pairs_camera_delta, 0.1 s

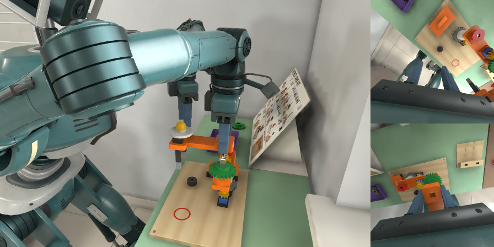R 88 42 589, 2 90 43, -26 42 -87, 39. L -1 -13 769, 1 91 42, 26 41 -88, 46. Base. Camera 1253, 0 -91 -42

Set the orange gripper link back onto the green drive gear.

R: position x=-1 y=+2 z=+1 rotation rx=+0.1 ry=+0.0 rz=+0.1 grip=-10 | L: position x=-1 y=+1 z=+0 rotation rx=+0.0 ry=+0.0 rz=+0.0 | base forward=+0 left=+0 turn_left=+0.0
